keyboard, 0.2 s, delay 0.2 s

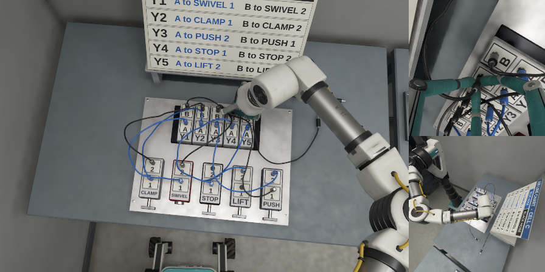R 81 1004 336, -22 96 15, -13 13 -98, 6, tips 0 -9 197, 9 6 198, -8 3 197. Base. Camera 1083, -1 97 24, 100 1 0

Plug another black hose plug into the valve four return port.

> f3 z14 thumb 0 4 -2 index -4 -2 -2 middle 5 -3 -4
